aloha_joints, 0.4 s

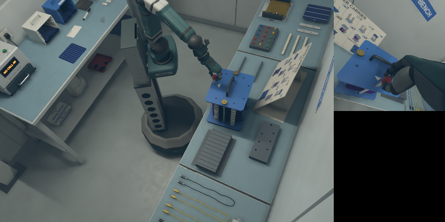R joints 48 -10 127 27 -1, 353 -298 320, -2 1 -100, 68 -73 -2, 16, tips 15 30 124, 24 61 125, 6 62 125. Torso joints 636. Base. Camera 226 -1247 1564, -10 52 -85, 99 -6 -16
[0.830, -0.178, 2.224, 0.474, -0.017, 0.17, 0.015, 0.030, 0.124, 0.024, 0.061, 0.125, 0.006, 0.062, 0.125, 0.636, 0.000, 0.000, 0.000]

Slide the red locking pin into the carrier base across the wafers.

[0.832, -0.124, 2.295, 0.347, -0.019, 0.01, 0.015, 0.046, 0.119, 0.023, 0.055, 0.123, 0.006, 0.053, 0.122, 0.636, 0.000, 0.000, 0.000]
